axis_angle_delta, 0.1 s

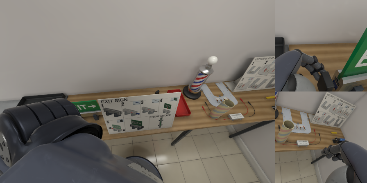R 459 -383 388, 0 0 -100, 100 0 0, 96, tips 15 -12 123, 21 106 124, 4 106 125, -13 107 122, -28 104 102. L 95 631 74, 48 -56 -67, -76 -65 0, 29, tips 16 -24 124, 24 -67 125, 6 -67 125, -10 -43 56, -22 -42 51. Base. Head 34 52. Camera 112 41 725, 51 34 -79, 56 -83 0

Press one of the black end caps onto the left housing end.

right position: 0.0 0.0 0.0
left position: 0.2 -0.2 0.0; rotation: -0.89 -0.42 -0.16 0.1; gripper: 1.4; thumb: 0.2 -2.1 -0.6; index: -0.1 1.0 -0.2; middle: 0.0 1.1 -0.4; ring: 0.0 0.0 0.0; little: 0.1 0.1 0.1
base: 0.0 0.0 0.0
